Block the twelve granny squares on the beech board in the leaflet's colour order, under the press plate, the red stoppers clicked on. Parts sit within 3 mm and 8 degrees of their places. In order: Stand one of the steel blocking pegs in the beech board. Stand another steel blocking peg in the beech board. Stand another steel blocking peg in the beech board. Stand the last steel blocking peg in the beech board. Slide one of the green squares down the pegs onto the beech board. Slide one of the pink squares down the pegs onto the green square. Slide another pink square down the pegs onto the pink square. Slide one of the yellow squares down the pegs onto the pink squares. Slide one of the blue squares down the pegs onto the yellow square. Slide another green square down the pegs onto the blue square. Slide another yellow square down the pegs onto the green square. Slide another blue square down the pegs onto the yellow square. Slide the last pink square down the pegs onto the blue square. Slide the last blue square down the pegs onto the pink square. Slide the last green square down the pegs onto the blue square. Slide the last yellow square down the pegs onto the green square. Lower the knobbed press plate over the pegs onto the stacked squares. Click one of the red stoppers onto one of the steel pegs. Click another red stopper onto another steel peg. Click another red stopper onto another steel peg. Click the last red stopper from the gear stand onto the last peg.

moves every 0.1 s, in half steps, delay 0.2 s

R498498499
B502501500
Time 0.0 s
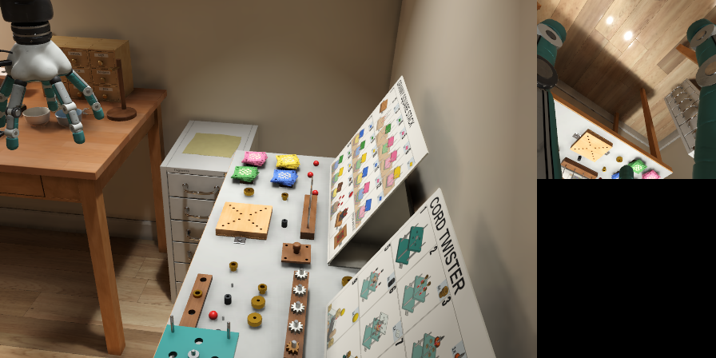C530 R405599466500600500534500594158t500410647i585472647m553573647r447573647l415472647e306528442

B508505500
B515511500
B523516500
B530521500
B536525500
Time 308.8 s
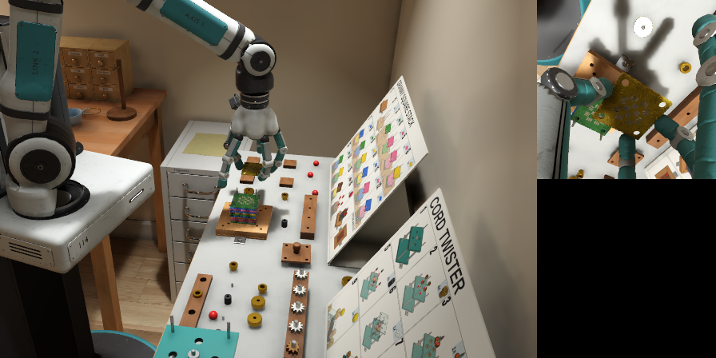C530 R496638497501600501590500457054t500466646i589471645m522530647r480528646l411472645e409527470

R484510462
R489508469
R492508483
R497508493
R500506500
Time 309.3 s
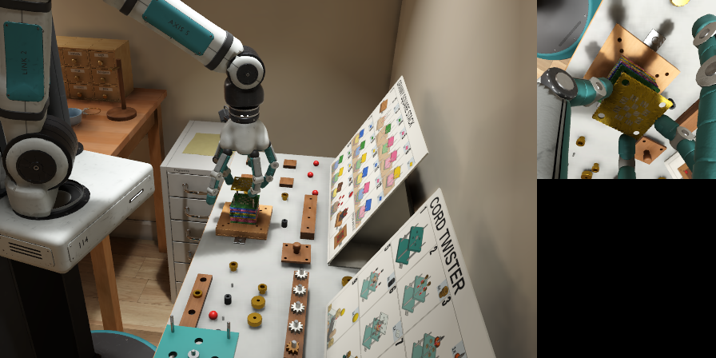C530 R492641486501600500590500457054t500466646i589471645m522530647r480528646l411472645e406526469

R500504500m495493497r502497499
hold
hold
hold
R498500499502502501500
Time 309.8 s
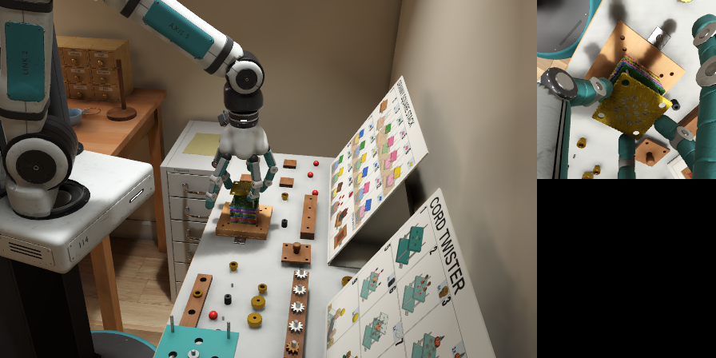C530 R492643486500600500590500457054t500466646i589471645m522530646r480528646l411472645e407527469

R499502497504504500500
R499502497506502499500
R498504499
R498504499
R498504499
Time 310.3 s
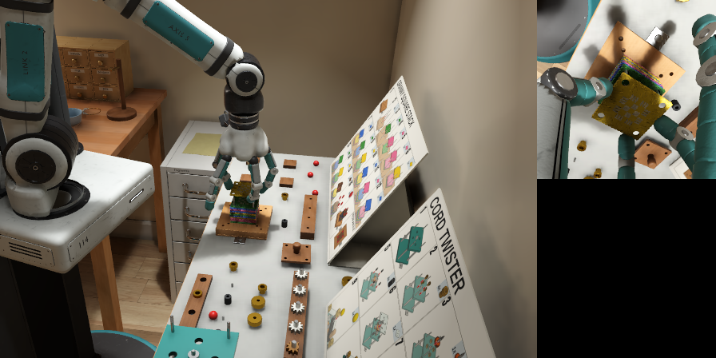C530 R493643486500600502589501455054t500466646i589471645m522530646r480528646l411472645e407527469

R497504498
R497504498
R499504497
R499504497
hold
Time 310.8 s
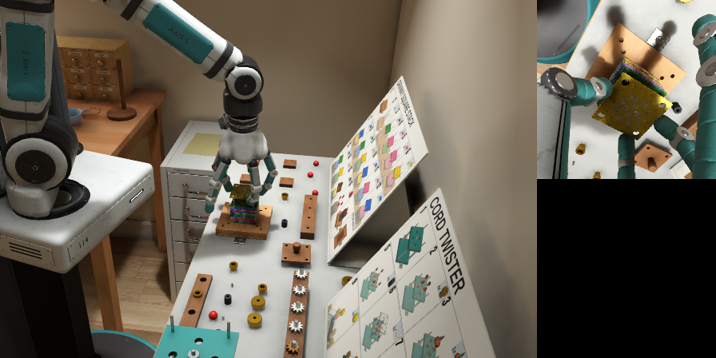C530 R492645486501600503589501455054t500466646i589471645m522530646r480528646l411472645e408527469

R498502499
hold
R498502499
R498502499
R498502499
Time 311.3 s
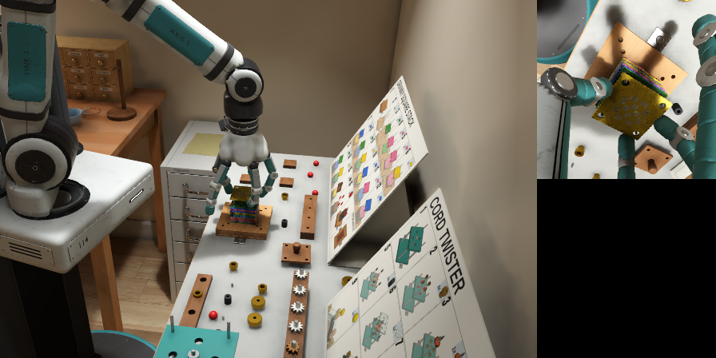C530 R493646486501600503589501455054t500466646i589471645m522530646r480528646l411472645e408527469

R498502499
R498502499
R498502499
R498502499
R498504499
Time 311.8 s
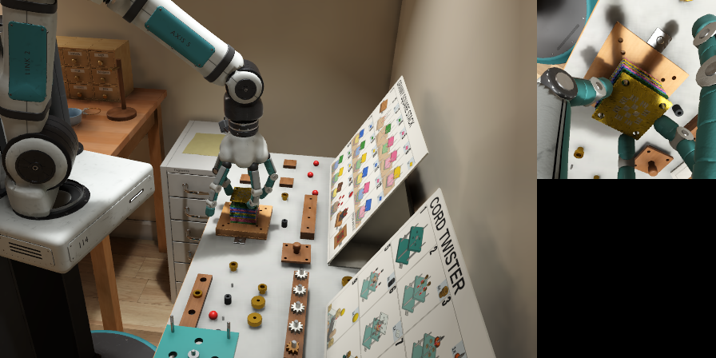C530 R493647486501600503589501455054t500466646i589471645m522530646r480528646l411472645e409527469

R498504499
R498504499
R498504499
hold
hold
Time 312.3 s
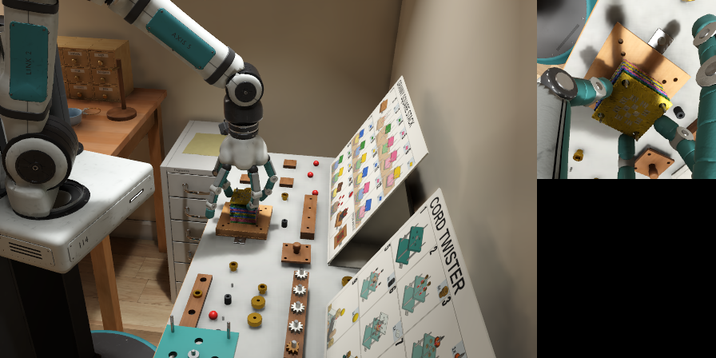C530 R492648486501600503589501455054t500466646i589471645m522530646r480528646l411472645e410527469

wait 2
Rt500504499m497495498r501499500
Rt500501500m499499500r501500500
Rt500499500m500501500r500501500
Rm501501500r500501500
Rt500499500r499501500
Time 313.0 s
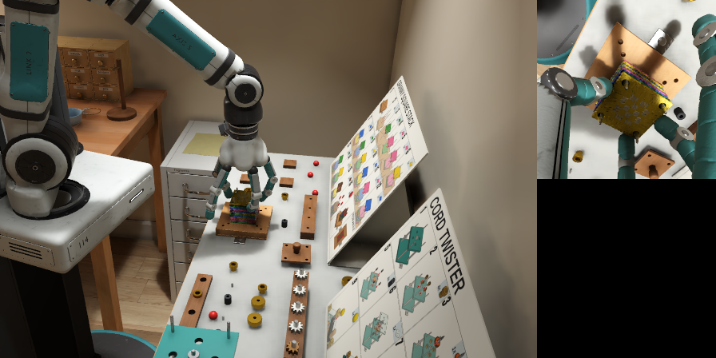C530 R492648486501600503589501455056t500465647i589471645m522530647r479529647l411472645e410527469

Rt500499500m501501500
Rt500495500i504499498m502503500r497504500l496499498
Rt500494500i513496493m503504500r496505500l487496493
Ri516494490l485495492
Ri515495489m501501500l483494489
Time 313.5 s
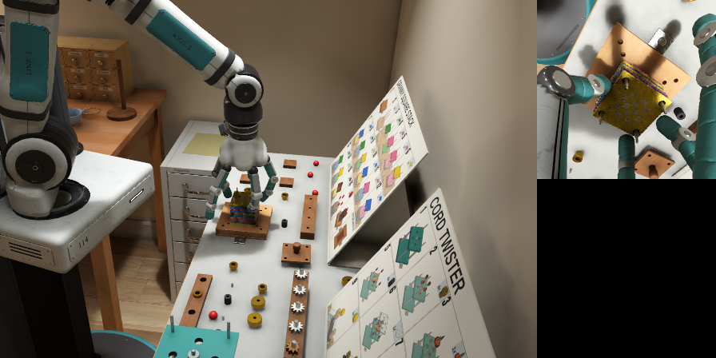C530 R492648486501600503589501455064t500460647i593470644m524533647r477532647l408470643e410527469

Ri509497492l490496493
Ri506498495l491497493
Rl494498495
hold
Ri504499497
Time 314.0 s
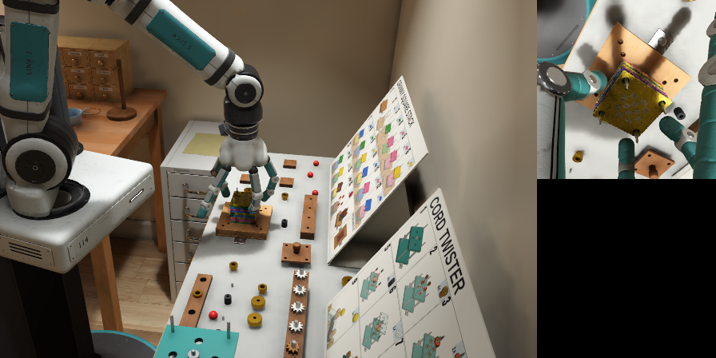C530 R492648486501600503589501455069t500458647i606466636m525534647r475534647l390464632e410527469

Ri504499497
Ri504499496
R498496499i503499497
R498486499i503499497
R498474499
R498466499
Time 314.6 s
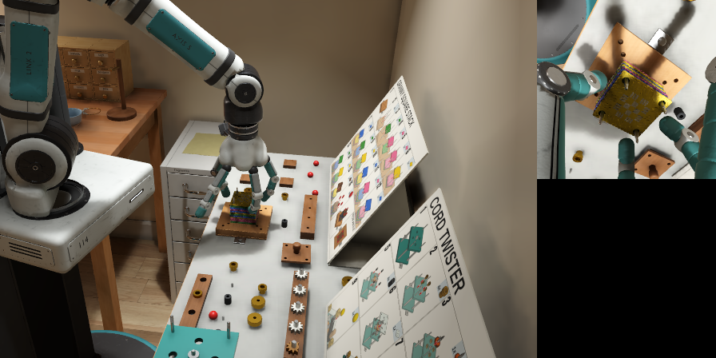C530 R492648486501600503589501455069t500458647i610465632m525534647r475534647l388463629e410527469

R500462496
R506460490i503499497
R515466483500498500500t500497500m501502500r499502500
R527480472500488500500t500496500m502503500r498503500
R537494464498478499500
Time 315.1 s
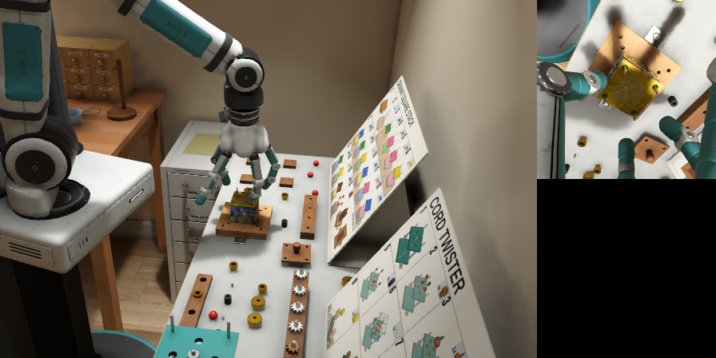C530 R494639485501600503590501455069t500458647i611464631m525534647r475534647l388463629e405526468

R541504460498472499500i502499498
R544504459498468499500
R544506456497468501500
R542506455498468499500i500500499
R543506454498468499500
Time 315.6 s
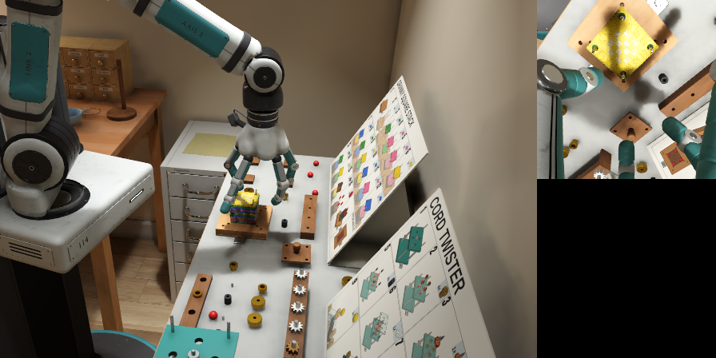C530 R503638476500600502597500475076t500454647i613464629m527537647r473537647l388463629e413527468

R543506454498468499500
R544510456498470499500i503499497
R538518462498474499500i504499496
R526532474498480499500i504499496
R514542485498488499500i502499497
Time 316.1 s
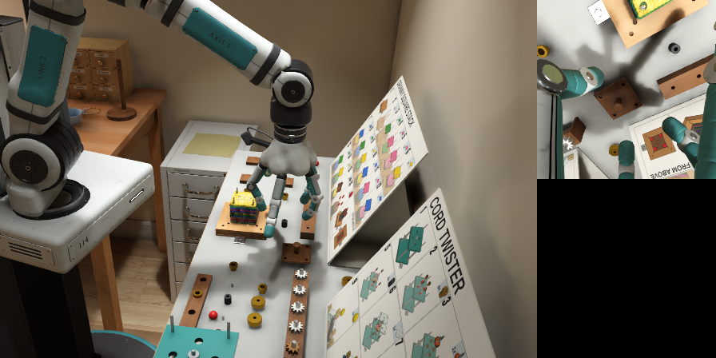C530 R517641463500600501600500507076t500454647i610464632m527537647r473537647l388463629e428531466

R506544494
R501544498i502499498
R500540500i502499498
R500534500
R497528501i504499496
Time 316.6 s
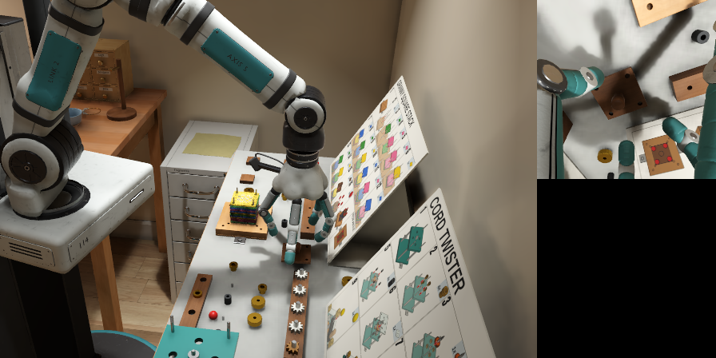C530 R520653460500600500599500514076t500454647i609465633m527537647r473537647l388463629e435534465

R497524501
R498520499
R497516498
R497510498
R498506499
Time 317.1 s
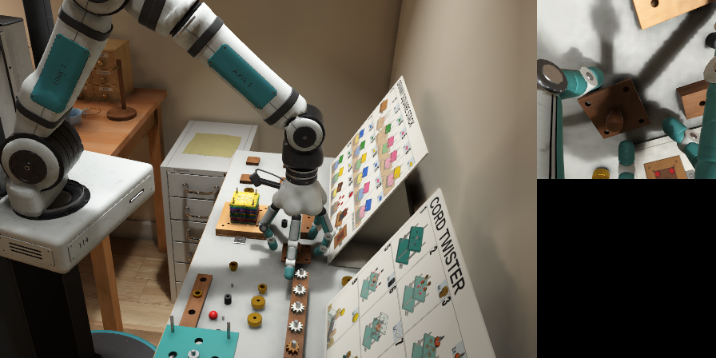C530 R520660461500600500599500514076t500454647i609465632m527537647r473537647l388463629e439536465

hold
R498500499
R498500499
hold
hold
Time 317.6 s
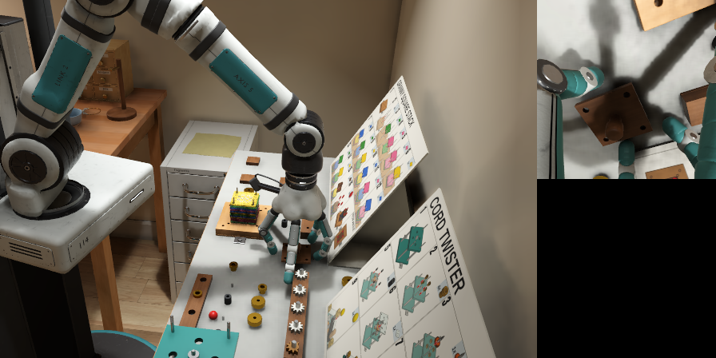C530 R520662460500600500599500514076t500454647i609465632m527537647r473537647l388463629e440537465

Rt500501500m499499500r501499500
Rt500505500m497496500r503496500
hold
Rt500505500m497496500r503496500
Rt500505500m497496500r503496500
Rt500505500m497496500r503496500
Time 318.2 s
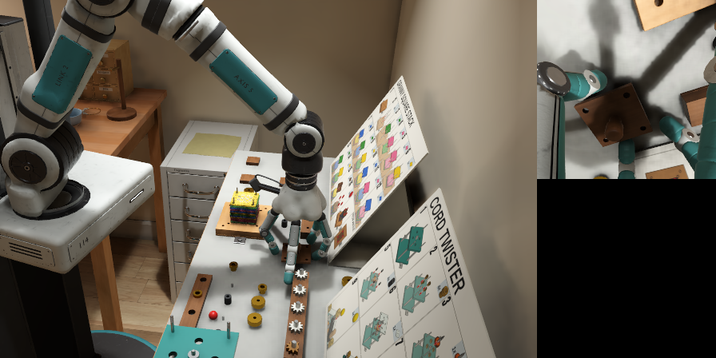C530 R520662460500600500599500514067t500459647i609465632m525534647r476534647l388463629e440537465

Rt500505500m497496500r503496500
Rt500505500m497496500r503495500
Rt500500499m497496500r500499500
Rt500500499m497496500
Rm497496500
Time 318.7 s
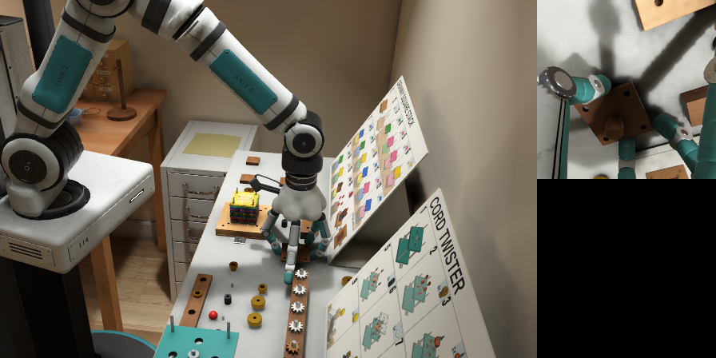C530 R520662460500600500599500514057t500463647i609465632m521529647r478531647l388463629e440537465

Rm497496500
Rm497496500
Rm497496500
Rt500500501m497496500
Rt500501500m499499499r502498499
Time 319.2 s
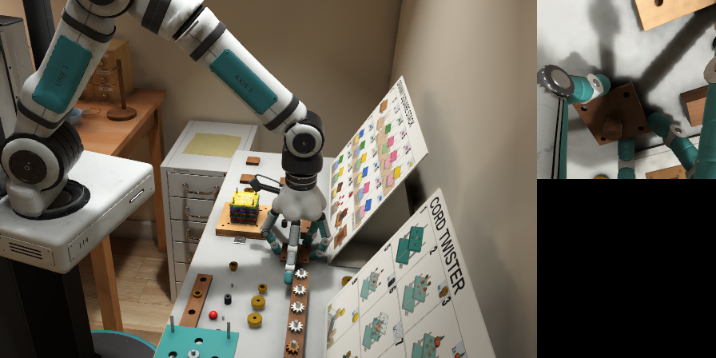C530 R520662460500600500599500514054t500462646i609465632m517523647r477531647l387463629e440537465

Rt500504499i502499498m498498498r503496498l501500501
Rt500508497i499500501m497496497r505494497l505502505
R498496499i496501504m497496498r504494498l506502505
R498492499i494502505l507502506
R498488499i494502505l506502505
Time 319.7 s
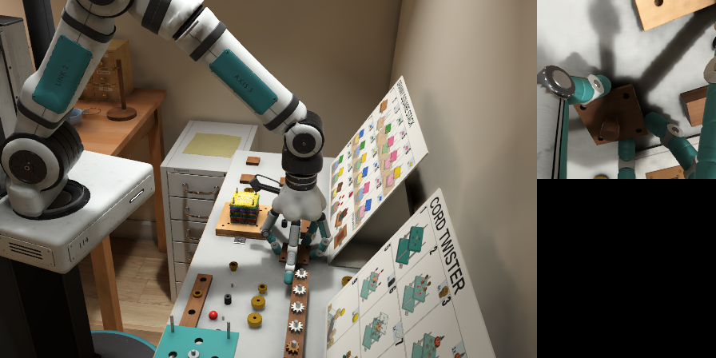C530 R520662460500600500599500514050t500464646i608465634m515520645r478530646l391464633e440537465

R497486498i495502504m498499499l506502505
R497482498i496501503m498499500r504493498l506502505
R498478499
R499474502
R497470501
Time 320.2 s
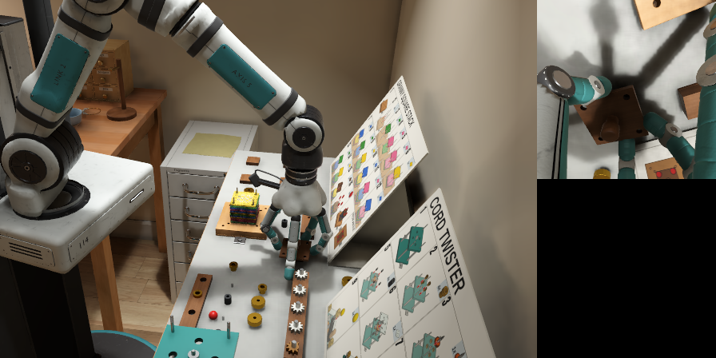C530 R520658460500600500599500514049t500464646i601467639m515520646r478530647l399467639e437535465

R498462499
R498454496
R492448505
R482446517500498500500
R469456530
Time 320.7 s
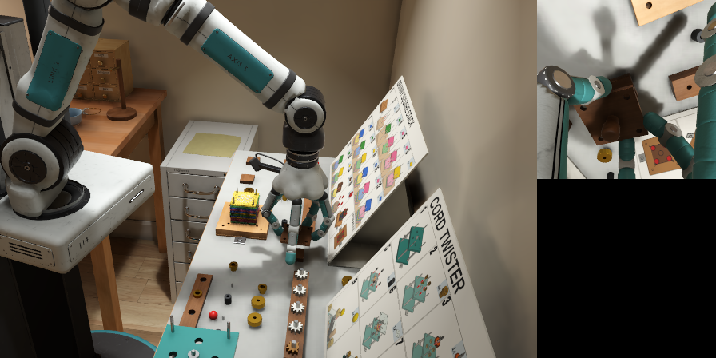C530 R520649460500600500599500514049t500464646i600467640m515520646r478530647l400467640e434534465

R459470540500498500500
R453480549500496500500
R451486552
R452490555
R452490555502498501500m499500499r503492498
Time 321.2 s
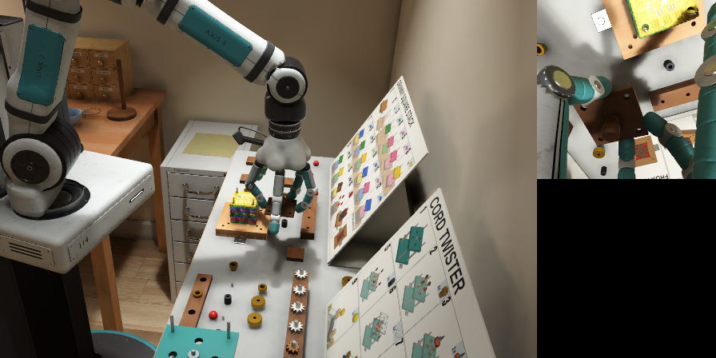C530 R511640471500600500599500517049t500464646i600467640m515520646r478530647l400467640e422529467

R454490551
R456494548502498501500
R462502542
R466510535
R473514528
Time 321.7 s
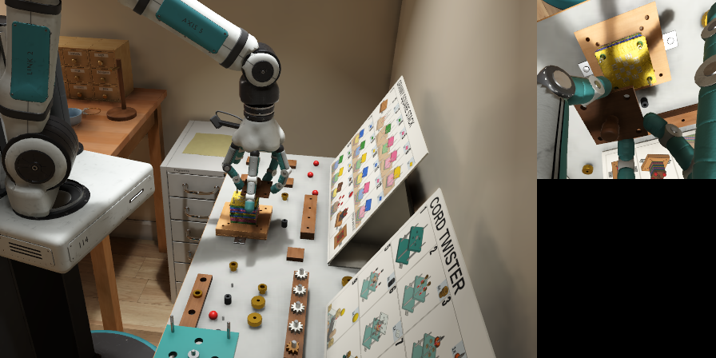C530 R499638485500600500598500518049t500464646i600467640m514520645r478530647l400467640e411527469

R480516521500500500500
R489514510
R494510501
R498506496
R498504496
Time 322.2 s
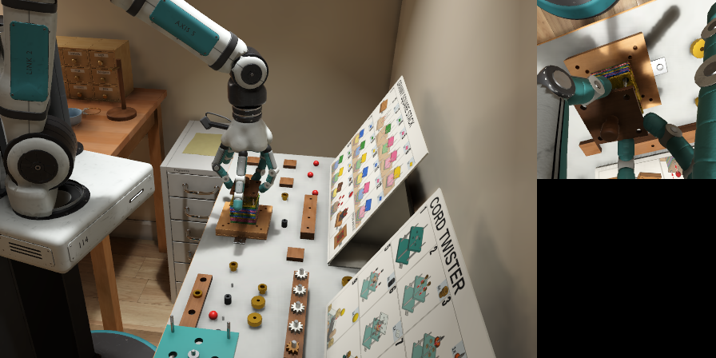C530 R494642491500600500598500518049t500464646i600467640m514520645r478530647l400467640e409527470

Rm500500501
hold
hold
R498500499498500499500m498497498
R498500499496498500500
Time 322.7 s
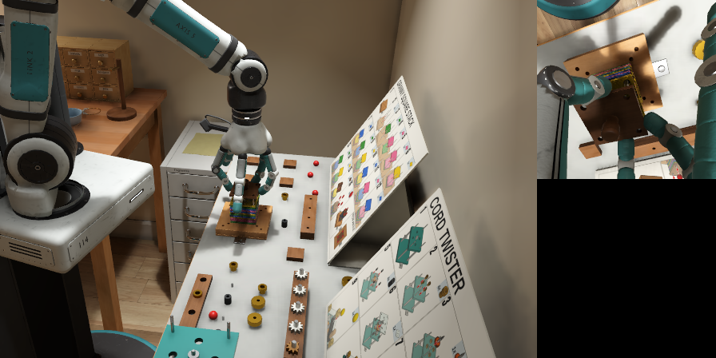C530 R494643491500600500598500518049t500464646i600467640m515520646r478530647l400467640e409527470

R497502501496496500500
R497502501496498500500m499500500
R497502501494498499500
R498502499496498500500
hold
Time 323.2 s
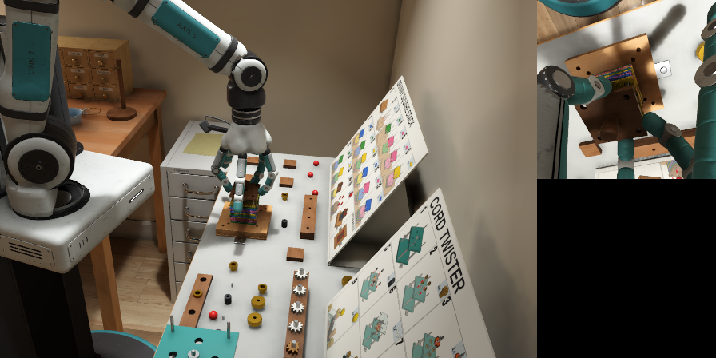C530 R493644491500600496598500520049t500464646i600467640m514519645r477530647l400467640e410527470

hold
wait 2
R500500500
R500502500498498499500
R498502499r505493497
R498502499500500500500
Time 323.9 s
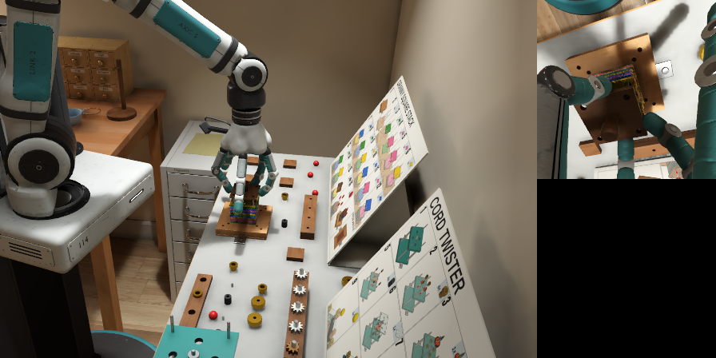C530 R494645491501600495598501521049t500464646i600467640m514519645r477530647l400467640e411527471

R498502499
R498502499
R497502498
R497504498
R497504498
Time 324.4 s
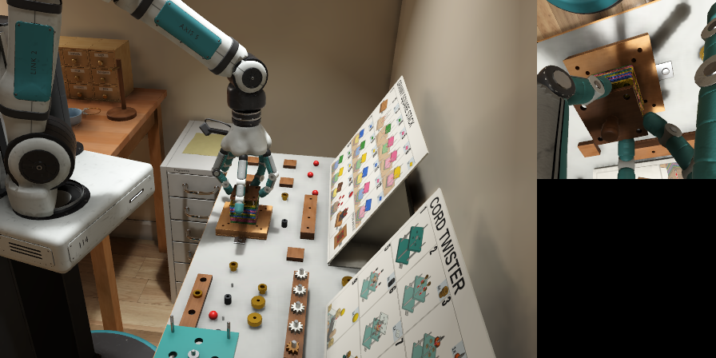C530 R494646491501600494598501521049t500464646i600467640m514519645r478530647l400467640e411527471

R498502499
R498502499
R498502499
R499502497
R499502497
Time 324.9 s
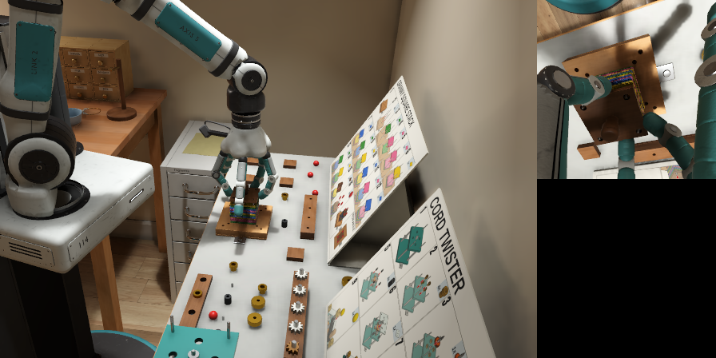C530 R493647491501600494598501521049t500464646i600467640m514519645r478530647l400467640e412527471

hold
R498502499
hold
R498502499
hold
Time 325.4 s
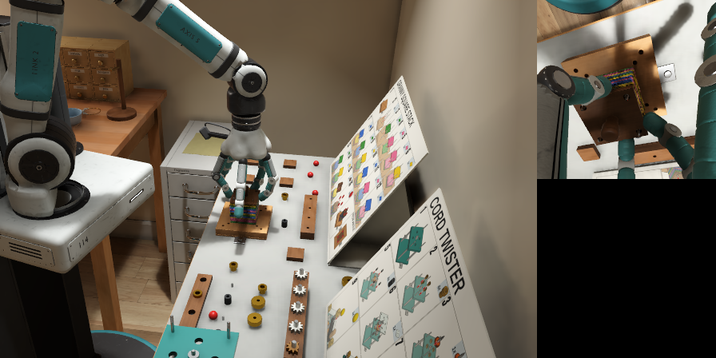C530 R494648491501600494598501521049t500464646i600467640m514519645r478530647l400467640e412527471

R498502499
hold
hold
R499500497
hold
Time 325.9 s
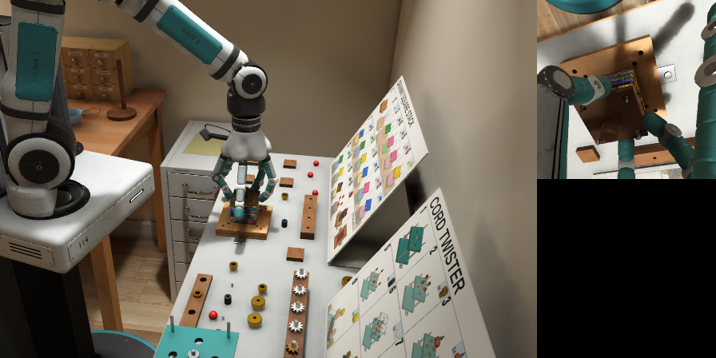C530 R494648491501600494598501521049t500464646i600467640m514519645r478530647l400467640e413527471

R498500499m498498499r504495499
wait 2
Rt500503499m499499499r503496499
Rt500501500m500499500r501499500
Rt500499500m500501500r500500499
Rm501501500r499501500
Rt500499500
Rt500499500m501502500r499501500
Rt500497500m502503500r498503500
Rt500493500i504499497m506508501r496505500l496499497
Rt500489501i508497494m510514501r494508500l493498495
Rt500488501i508498493m512517501r493509500
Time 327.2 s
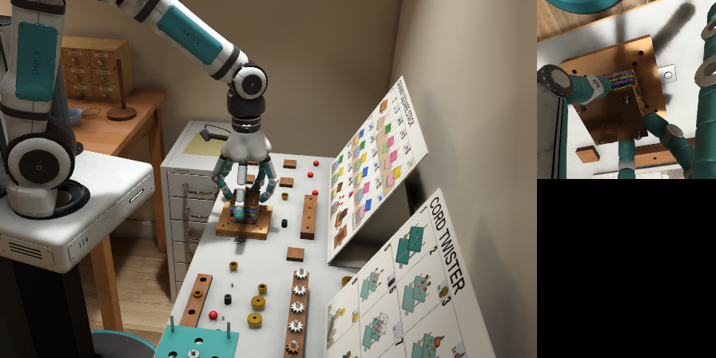C530 R494649491501600494598501521055t500461646i601467640m516522645r477533647l400467640e413528471

Ri505498496r496506500l494498495
Rt500497500i507498494r498502500
Rl496499497
Rt500501500i504499496
Rm501501500l496499497
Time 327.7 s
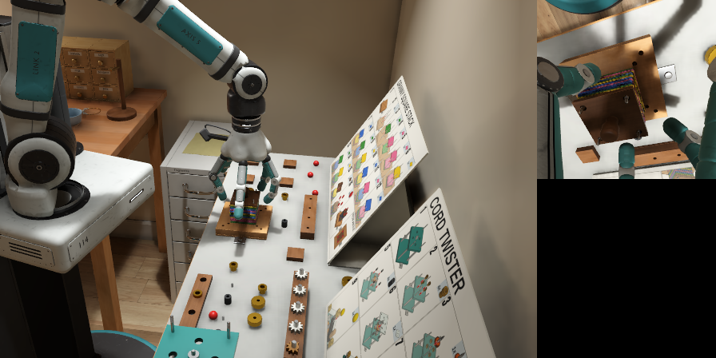C530 R494649491501600494598501521082t500450647i610464632m528539646r471540647l394465635e413528471

Rl495498496
hold
R498496499i502499498l497499497
R498484496
R499472497
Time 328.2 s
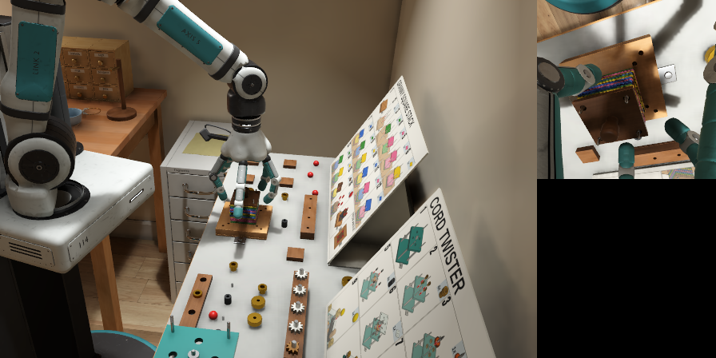C530 R494649491501600494598501521082t500451647i609465633m529540646r471540647l389464630e413528471

R498460499i504499496
R499454502t500502500m499499500r501499500
R509456515500502500500t500505500m497496500r503496500
R520464532502504501500t500509500m495493500r505493500
R533482546502506501500t500511500m494491500r507491500
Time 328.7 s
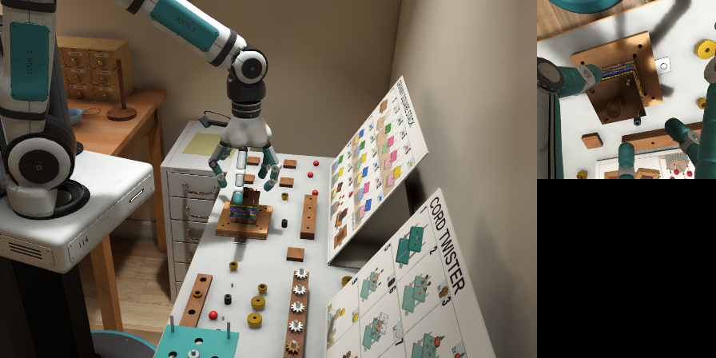C530 R494638492501600494598500521080t500453647i609464632m528539646r472539647l387463629e408527470

R539498555503508499500t500511500m493490500r507490500
R545506561503508499500t500511500m493491500r507490500
R545504564503508499500t500511500m493491500r507490500
R544504565503508499500t500512500m493491500r507490500
R546502566506510499500t500502499m499499499r501499499
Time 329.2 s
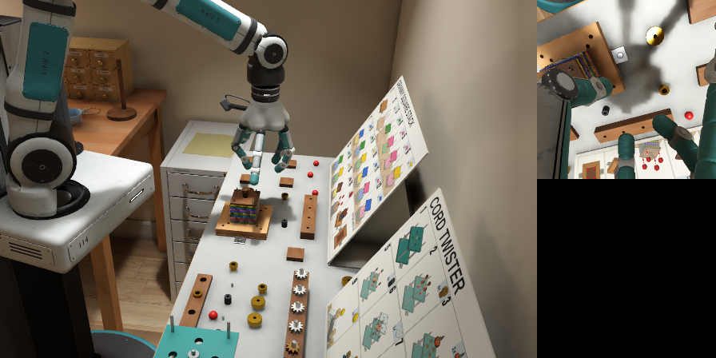C530 R504637506500600496599501515051t500467647i609465632m520527647r480527647l387463629e417529474

R547504569506510499500t500505498i502499498m497496498r503496498l503501503
R547504572504510498500t500502500i503499497m499498500r502498500l501500500
R547504572503508499500l500500499
R547504569503508499500t500502501m499498501r502497501l499500499
R546504566504508498500t500501500m500501500r500499500
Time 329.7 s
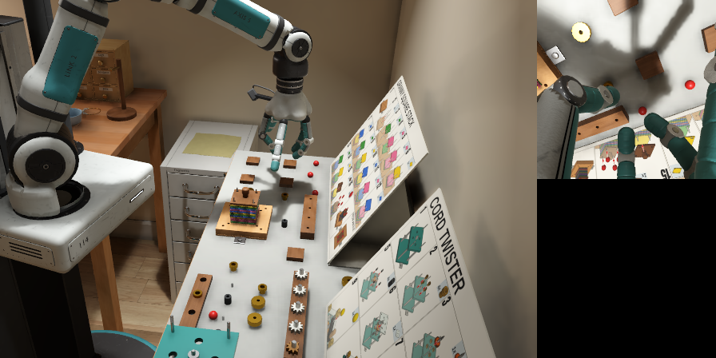C530 R519639527500600498600500505033t500476646i609464633m515521646r486520647l389464630e435536486

R542506564t500504498i503499498m498497498r502497498l500500501
R538522549503502499500t500501500i504499497m499499500r501499500l500499500
R531540533m500499500r501499500l501500500
R523552517t500502499i500500499m499498499r502498499l502501501
R514556504t500506497i495501504m497496498r503495497l505502504
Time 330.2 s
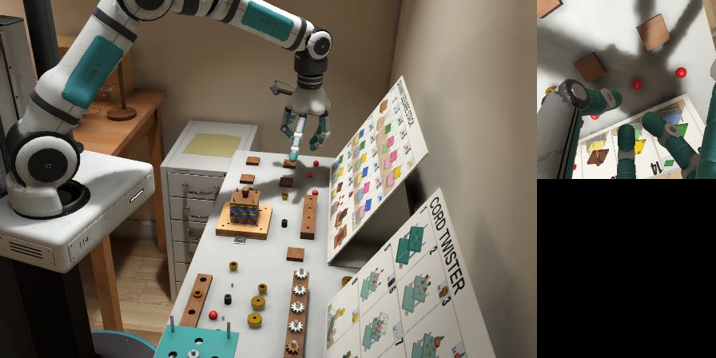C530 R529643541500600500600500501028t500479646i612464630m514519646r487518646l387463629e445544493

R506552499t500499501i502499498m499499501r500500501l496499496
R501548498t500497502i504499496l493498494
R500542500t500496502i504499496r498503502
R500534500i504499496l496499496
R498516499i502499498
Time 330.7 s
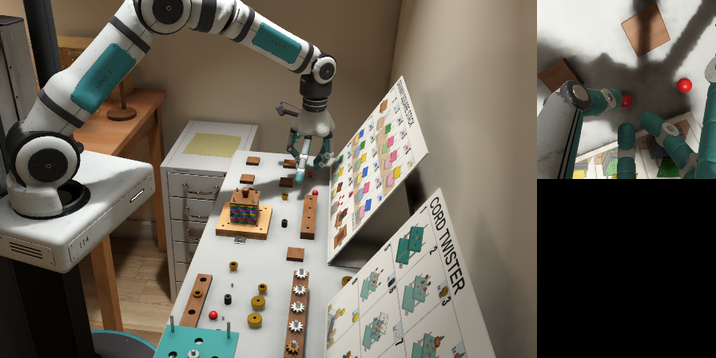C530 R533658543500600500600500501026t500479647i610464632m513518647r488517647l390464632e452551497

Ri502499498
Ri502499498
Ri504499496
R498500499i504499496
R498502496
R499504494
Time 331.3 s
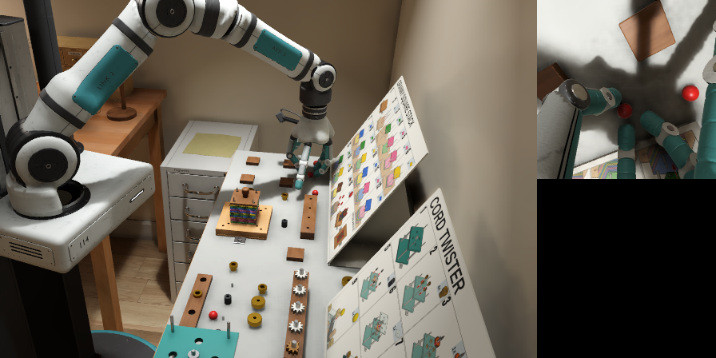C530 R533661543500600500600500501028t500478646i608465633m513518647r487518647l388464629e453553498

R499504494
R498504496
R498502499
R498500499
R498500499
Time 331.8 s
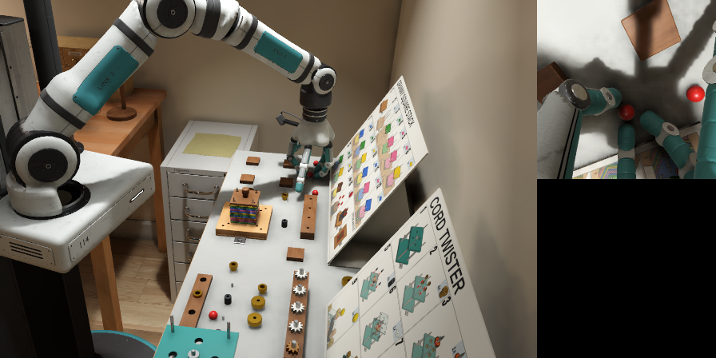C530 R533663542500600500600500501028t500478646i609465633m513518647r487518647l388464629e454553498

R497502498
R498498499
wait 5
R495498497
Rt500501500m499498500r501499500
R497496498t500505500m497496500r503496500
hold
